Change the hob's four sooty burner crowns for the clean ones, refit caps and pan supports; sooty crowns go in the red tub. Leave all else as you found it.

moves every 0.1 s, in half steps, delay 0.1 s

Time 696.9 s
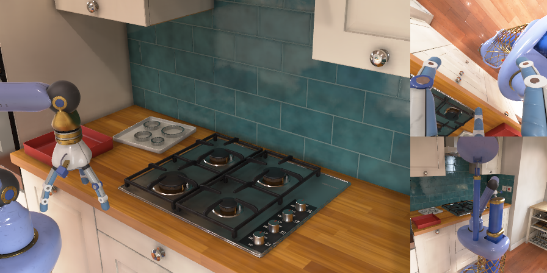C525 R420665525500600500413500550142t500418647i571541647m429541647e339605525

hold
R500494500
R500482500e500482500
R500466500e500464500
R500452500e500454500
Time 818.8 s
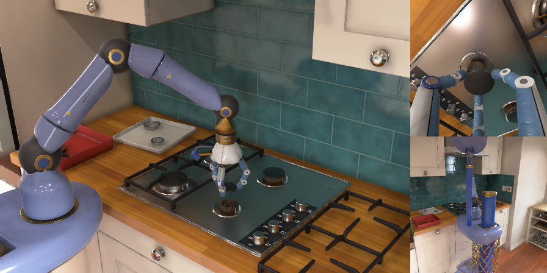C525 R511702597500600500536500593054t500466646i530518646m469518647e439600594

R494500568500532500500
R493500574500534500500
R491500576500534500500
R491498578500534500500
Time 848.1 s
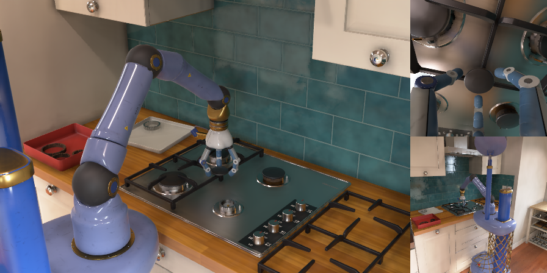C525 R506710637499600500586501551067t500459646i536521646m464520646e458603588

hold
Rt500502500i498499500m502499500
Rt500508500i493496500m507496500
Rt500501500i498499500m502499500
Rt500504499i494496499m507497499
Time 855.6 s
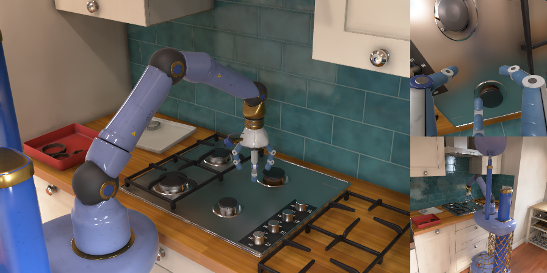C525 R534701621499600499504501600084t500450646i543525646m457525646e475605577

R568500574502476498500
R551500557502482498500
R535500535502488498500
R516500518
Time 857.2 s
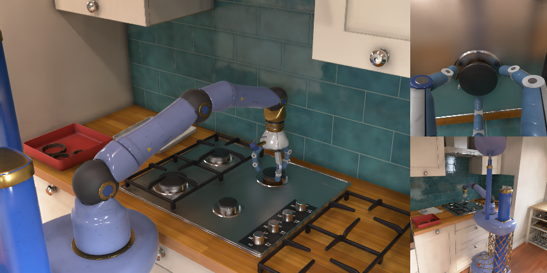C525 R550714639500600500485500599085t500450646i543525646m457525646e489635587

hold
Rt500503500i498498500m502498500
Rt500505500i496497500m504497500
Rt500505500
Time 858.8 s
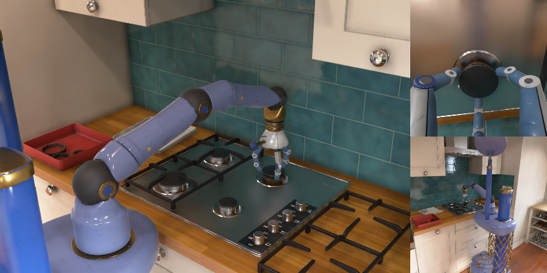C525 R550712639500600500485500599071t500457646i538522647m462522647e489634587

R500452498
R500466498
R502482500
hold
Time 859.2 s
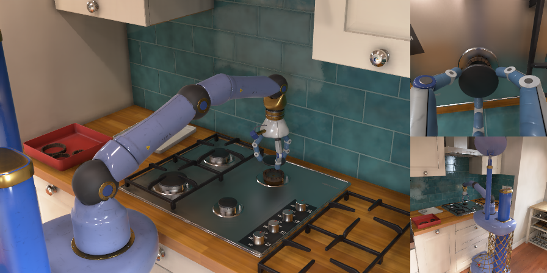C525 R550702639500600500485500599071t500457646i538522647m462522647e488631586

hold
hold
R472498499500494500500
R442498499500486500500
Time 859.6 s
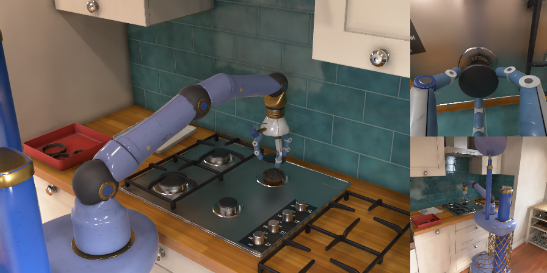C525 R551702639500600500485500599071t500457646i538522647m462522647e489631586

R412496498500480500500
R400498497500478500500
R394498498498476500500
R392496500498476502500
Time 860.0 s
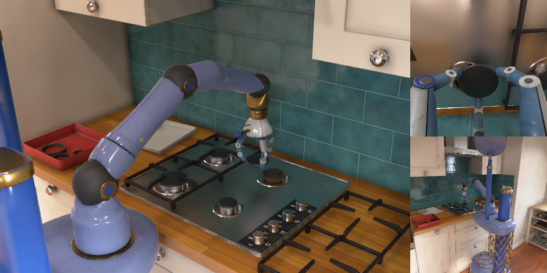C525 R534702639501600500472500596071t500457646i538522647m462522647e478614584

R391498502498474502500
R399504503500476502500
R426522501500484502500
R458538500
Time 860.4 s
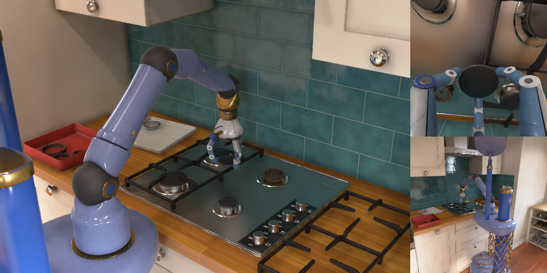C525 R512702639501600500455500589071t500457646i538521647m462522647e467602581

R482540500498498502500
R494530501
R498516500
R500506498t500504499i495497499m505496499
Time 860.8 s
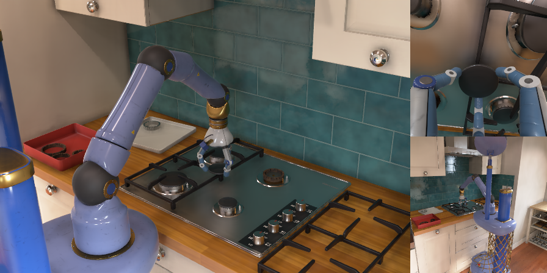C525 R506710639500600499452501588071t500457646i538521647m462522647e466603583

Rt500501500i498499500m502499500
Rt500499500i501500500m499500500
Rt500499500i501501500m499501500
Rt500498500i502501500m498501500
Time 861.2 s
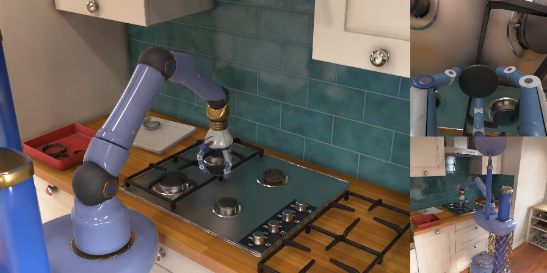C525 R506710639500600499452501588073t500456646i539522647m461522647e466603583

Rt500498500i502501500m498501500
Rt500496500i504502500m497502500
Ri503502500
hold
Rt500499500
hold
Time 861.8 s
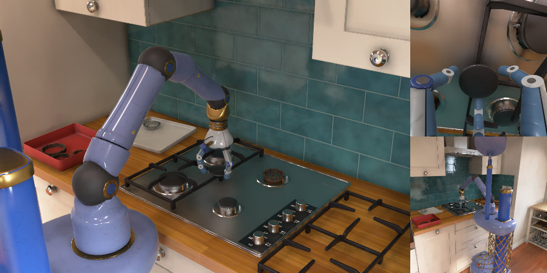C525 R506710639500600499452501588082t500451646i543524647m458525647e466603583

hold
R504476498
R512456497t500501500i498499500m501499500
R538456499500508500500i499500500
R570470504500516500500
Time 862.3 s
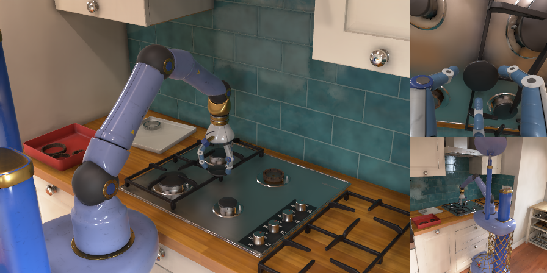C525 R508705638500600499453501588081t500451646i542524647m458524647e466602582

R592486504500520500500
R602498501500522500500
R605502497502524498500
R601502497502522498500
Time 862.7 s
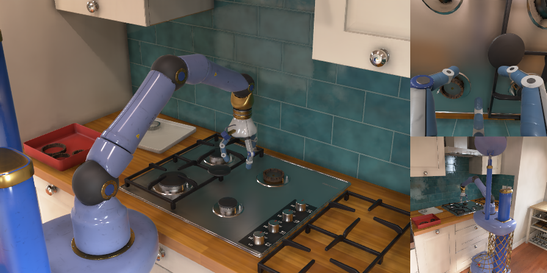C525 R527702639499600499467501594081t500452646i542524647m458524647e474609583

R595500499500522498500
R584500500500520500500
R562500500500514498500
R540500498502508498500
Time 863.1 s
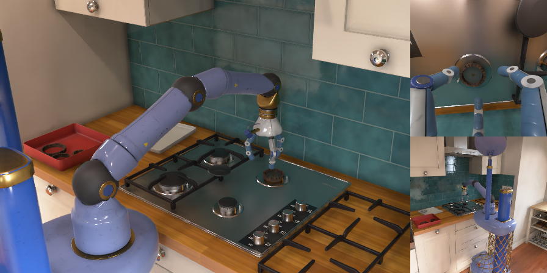C525 R546702639499600499481501598081t500452646i542524647m458524647e485625586

R520500500502504498500
hold
hold
hold
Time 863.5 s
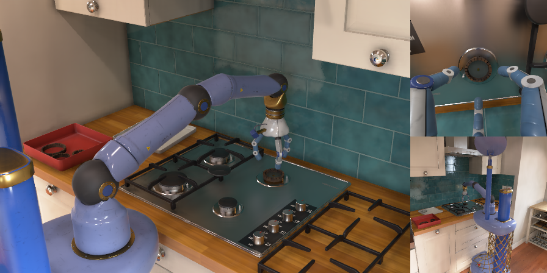C525 R550702639500600500484500599081t500452646i542524647m458524647e489631586

hold
R502522500
R502544498
R502556498
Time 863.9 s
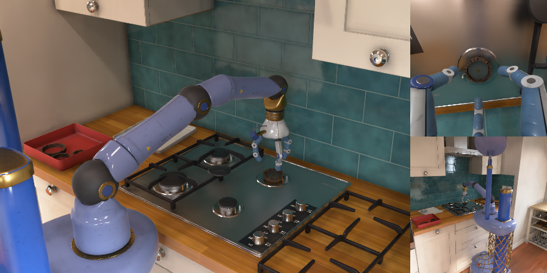C525 R550705639500600500484500599081t500452646i542524647m458524647e489632586

R500552500
R500540502
R500528500
R500514500
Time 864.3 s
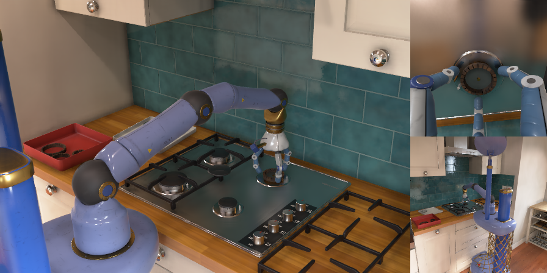C525 R551715639500600500484500599081t500452646i542524647m458524647e490635587

hold
hold
Rt500503500i498499500m502499500
Rt500508500i493496500m507496500
Rt500508500
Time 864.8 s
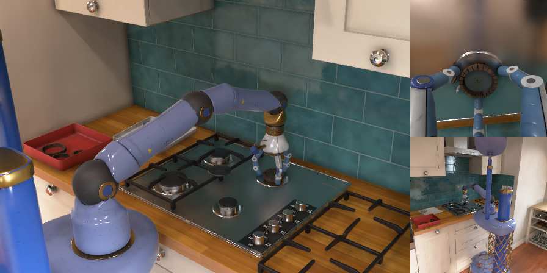C525 R551716639500600500484500599078t500453646i541524647m459523647e490636587

Rt500504499i495497499m505497499
Rt500507499i490494498m510495498
Rt500509498i488493497m512494497
Rm510494498
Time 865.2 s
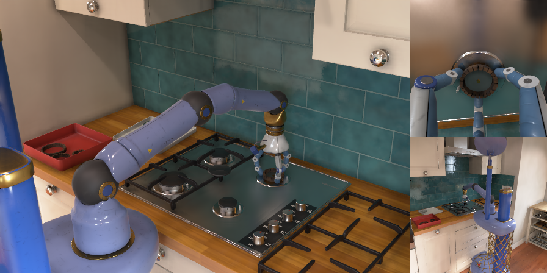C525 R551716639500600500484500599065t500460646i535520646m466520646e490636587

hold
R500496500
R500484500
R498468500
R498450498
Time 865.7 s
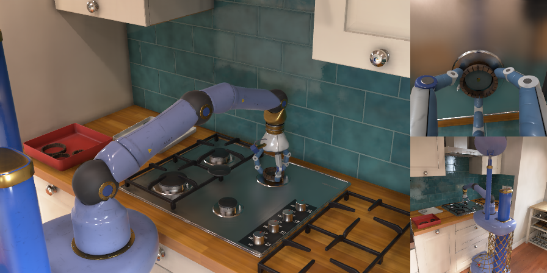C525 R551714639500600500484500599064t500460646i535520646m466520646e490635587

R500442498
R502448498
R502462498
R500482498
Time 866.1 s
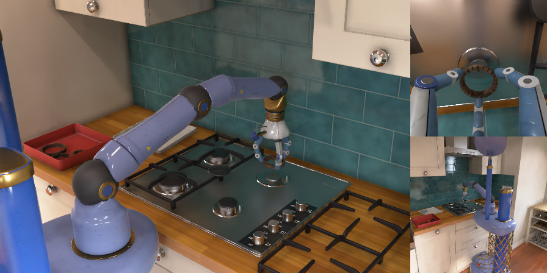C525 R551703639500600500484500599064t500460646i535520646m466519646e489631586

hold
hold
hold
B500501500
B500506500
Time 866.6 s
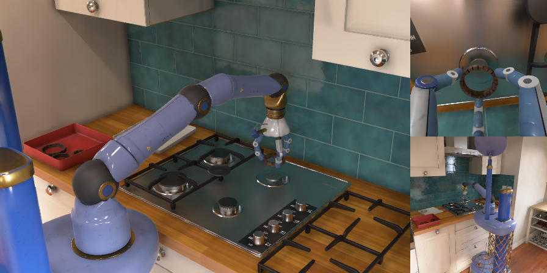C525 R551702639500600500484500599064t500460646i535520646m466519646e489631586

B500512500
B500519500
B500526500
B500532500
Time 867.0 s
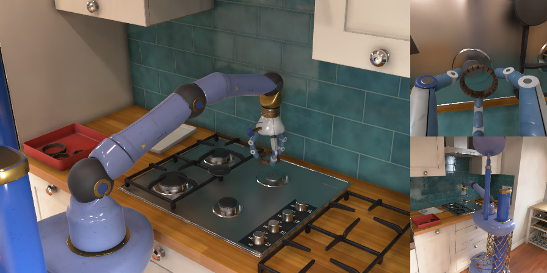C525 R546702643500600500484500599064t500460646i535520646m466519646e485631589

B500537500
B500543500
B500547500
B500551500
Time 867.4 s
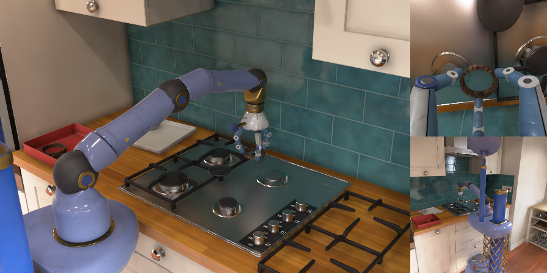C525 R534702654500600500484500599064t500460646i535520646m466519646e474631599

B501554500
B501557500
B500557500
B500559500
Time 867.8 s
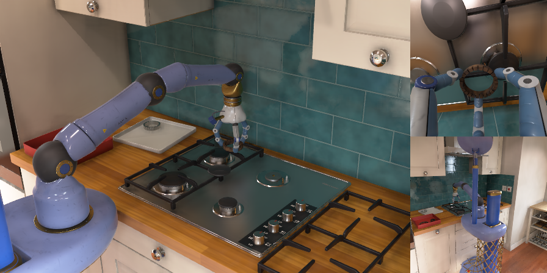C525 R516702670500600500484500599064t500460646i535520646m466519646e457631614

Ri490493498 B500559500
B500558500
B500556500
B500552500
